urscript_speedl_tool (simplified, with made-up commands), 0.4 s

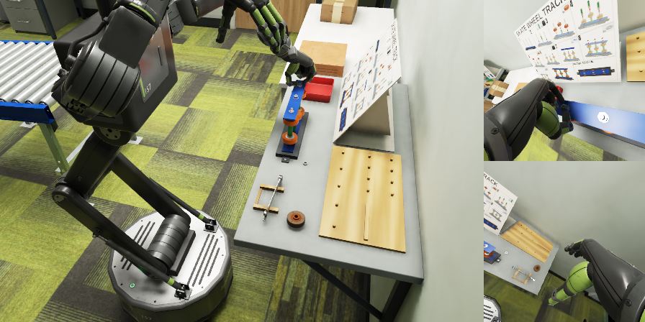R 4 317 708, 0 100 0, 96 0 -27, 96, tips 15 -12 123, 21 106 124, 4 106 125, -13 107 122, -28 104 102. L 169 653 1098, 0 100 -2, -92 -1 -40, 11, tips 17 -28 107, 17 -65 108, 6 -44 74, -10 -40 66, -21 -40 59. Base. Camera 1599, -2 67 75, 100 3 0

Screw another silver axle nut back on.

right: speedl(in_tool([-0.001, 0.000, 0.000, 0.00, 0.00, 0.00]), a=5)
right: rq_move(0)
right: set_thumb([0.000, 0.000, 0.000])
right: set_index([0.000, 0.000, 0.000])
right: set_middle([0.000, 0.000, 0.000])
right: set_ring([0.000, 0.000, 0.000])
right: set_little([0.000, 0.000, 0.000])
left: speedl(in_tool([-0.001, 0.009, 0.002, 0.00, 0.00, -2.12]), a=5)
left: rq_move(226)
left: set_thumb([0.000, 0.000, 0.000])
left: set_index([0.000, 0.000, 0.000])
left: set_middle([0.000, 0.000, 0.000])
left: set_ring([0.000, 0.000, 0.000])
left: set_little([0.000, 0.000, 0.000])
set_base([0.000, 0.000, 0.000])
